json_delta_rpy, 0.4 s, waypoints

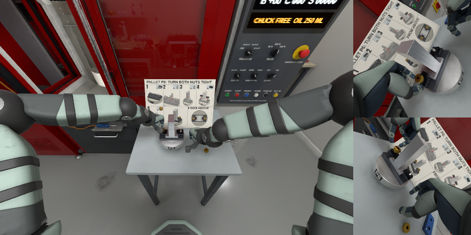R 475 -80 992, 4 4 -100, 97 24 5, 25, tips 13 13 105, 13 65 105, 5 36 62, -9 34 55. L 538 85 1018, 0 -1 -100, -92 39 -1, 13, tips 16 -22 104, 13 -58 105, 5 -37 53, -8 -36 47. Base. Head 0 43. Camera 138 -1 1480, 72 0 -69, 0 -100 0

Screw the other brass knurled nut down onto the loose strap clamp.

{"right": {"position": {"x": -1.2, "y": -67.1, "z": -9.5}, "rotation": {"roll": -5.0, "pitch": 3.7, "yaw": -12.6}, "thumb": {"thumb_x": 0.2, "thumb_y": 0.1, "thumb_z": 0.0}, "index": {"index_x": 0.0, "index_y": 0.3, "index_z": 0.0}, "middle": {"middle_x": 0.0, "middle_y": 0.0, "middle_z": 0.1}, "ring": {"ring_x": 0.0, "ring_y": 0.0, "ring_z": 0.1}}, "left": {"position": {"x": -54.7, "y": -13.3, "z": -25.0}, "rotation": {"roll": -7.0, "pitch": -4.1, "yaw": -3.9}, "grip": 0.32, "thumb": {"thumb_x": -2.6, "thumb_y": 9.3, "thumb_z": 1.0}, "index": {"index_x": 0.0, "index_y": -6.8, "index_z": 0.3}, "middle": {"middle_x": 0.0, "middle_y": 0.5, "middle_z": 7.8}, "ring": {"ring_x": 0.0, "ring_y": 1.9, "ring_z": 7.1}}, "base": {"forward": -0.1, "left": 0.0, "turn_left": 0.0}, "head": {"pan": -0.1, "tilt": 0.0}}
